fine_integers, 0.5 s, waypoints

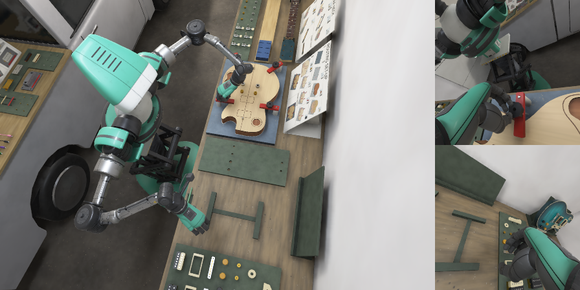R 452 -417 206, 0 1 -100, 91 -42 0, 28, tips 15 25 124, 21 68 125, 4 69 125, -12 69 122, -27 71 109. L 404 236 102, 1 -1 -100, 86 51 1, 7, tips 11 -38 122, 24 -63 125, 6 -57 123, -10 -43 56, -23 -42 51. Base. Camera 649 -576 1303, -17 40 -90, 97 23 -8
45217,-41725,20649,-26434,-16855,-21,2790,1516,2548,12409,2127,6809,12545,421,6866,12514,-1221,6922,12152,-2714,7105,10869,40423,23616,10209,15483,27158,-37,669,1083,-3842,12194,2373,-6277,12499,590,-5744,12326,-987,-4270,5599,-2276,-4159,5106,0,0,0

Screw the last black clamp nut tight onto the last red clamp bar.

45315,-41605,20665,-26439,-16858,-1,2815,1518,2535,12490,2055,6824,12541,442,6876,12493,-1220,6985,12157,-2761,7162,10869,40479,23908,9563,15507,27188,41,4640,1524,-1366,12423,2373,-8018,12494,612,-7967,12552,-987,-3970,6299,-2068,-3931,5856,16,-17,-2
